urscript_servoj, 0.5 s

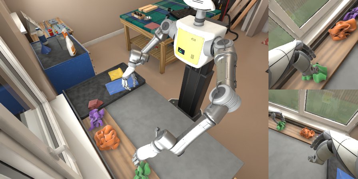R joints 31 29 -31 131 27 -96 65, 574 -97 251, 0 34 -94, 100 1 0, 30, tips 15 28 134, 25 73 135, 6 74 135, -11 74 131. L joints 78 53 -118 60 -17 9 131, 810 316 129, 10 -4 -99, -94 33 -11, 34, tips 15 -26 134, 24 -76 135, 6 -76 135, -11 -77 132. Torso joints 790. Base. Camera 994 607 1061, -37 -59 -72, -81 59 -7
servoj([0.5368, 0.4994, -0.5423, 2.2879, 0.4705, -1.6788, 1.1298]) # right
rq_move(182) # right
set_thumb([0.015, 0.028, 0.134]) # right
set_index([0.025, 0.073, 0.135]) # right
set_middle([0.006, 0.074, 0.135]) # right
set_ring([-0.011, 0.074, 0.131]) # right
servoj([1.3548, 0.9199, -2.0592, 1.0459, -0.2908, 0.1526, 2.2881]) # left
rq_move(172) # left
set_thumb([0.015, -0.026, 0.134]) # left
set_index([0.024, -0.076, 0.135]) # left
set_middle([0.006, -0.076, 0.135]) # left
set_ring([-0.011, -0.077, 0.132]) # left
set_torso([0.790])
set_base([0.000, 0.000, 0.0000])

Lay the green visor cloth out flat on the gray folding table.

set_middle([0.006, 0.073, 0.135]) # right
servoj([1.2364, 0.8867, -1.9162, 0.9177, -0.2731, 0.1933, 2.1611]) # left
set_middle([0.006, -0.075, 0.135]) # left
set_base([0.000, 0.000, 0.0001])
